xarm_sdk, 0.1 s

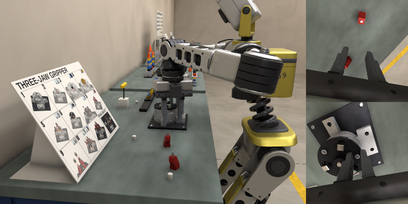R 308 -13 946, 0 0 -100, -99 16 0, 16. L 296 300 980, 0 0 -100, -95 -30 0, 36. Base. Camera 242 1135 1257, 13 -96 -26, -99 -13 0
right.set_servo_cartesian([307.8, -12.7, 945.9, -179.9, 0.0, -99.1])
right.set_gripper_position(121)
left.set_servo_cartesian([295.8, 300.3, 979.7, 179.9, -0.2, -72.5])
left.set_gripper_position(278)
base.move(0.0, 0.0, 0.0)

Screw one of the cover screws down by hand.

right.set_gripper_position(0)
left.set_servo_cartesian([295.6, 300.2, 979.8, 179.9, -0.2, -72.5])
